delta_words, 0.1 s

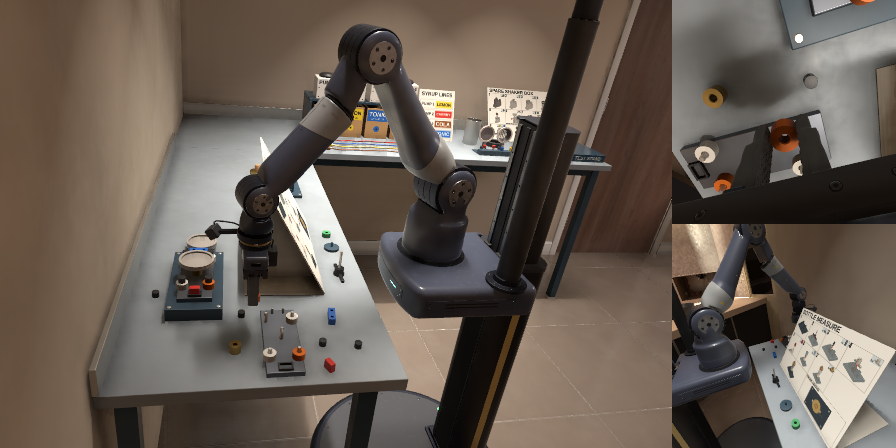R -111 594 871, 0 100 0, -20 0 98, 25. Base. Camera 676, 5 43 90, 99 -11 0

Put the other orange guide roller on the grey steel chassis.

R right 21 down 9 away 4 tipaway 0 close 10 B500500500
